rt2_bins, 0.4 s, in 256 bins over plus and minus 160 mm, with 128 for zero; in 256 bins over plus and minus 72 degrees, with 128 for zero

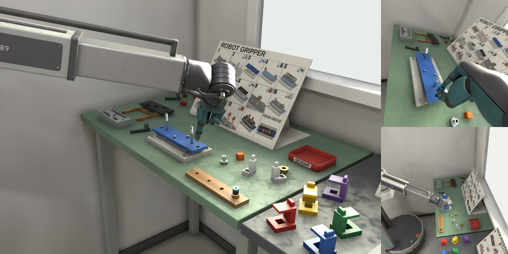R 593 -379 83, -10 23 -97, 88 48 2, 0, tips 16 37 121, 16 61 122, 7 33 70, -8 29 64, -17 30 56. Base. Camera -281 -968 529, 76 53 -38, 58 -82 0

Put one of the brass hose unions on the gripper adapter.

0 127 128 121 128 128 129 255 128 128 128 128 128 128 128 128 128 128 128 128 128 128 128 128 128 128
